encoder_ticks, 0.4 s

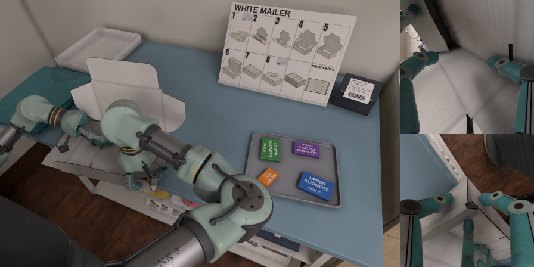R joints 75 33 -75 119 121 -120 5, 425 -105 920, 4 8 -100, -48 87 5, 46, tips 0 -33 146, 26 14 145, -26 18 144. L joints 29 30 -21 103 -120 81 121, 521 87 910, 28 -85 -45, -25 39 -89, 86, tips 0 42 145, 48 -28 146, -48 -28 147. Torso joints 356. Base. Camera 169 -425 1511, 58 30 -76, 40 -91 -6
2896,2423,1199,3396,3424,684,2103,46,0,-33,146,26,14,145,-26,18,144,2373,2388,1812,3217,679,2973,3430,86,0,42,145,48,-28,146,-48,-28,147,356,0,0,2048

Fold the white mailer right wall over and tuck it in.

2913,2413,1154,3360,3457,657,2185,31,0,-29,145,22,13,144,-24,14,144,2360,2383,1807,3195,681,2968,3411,120,0,93,137,49,-28,146,-49,-28,147,354,0,0,2048
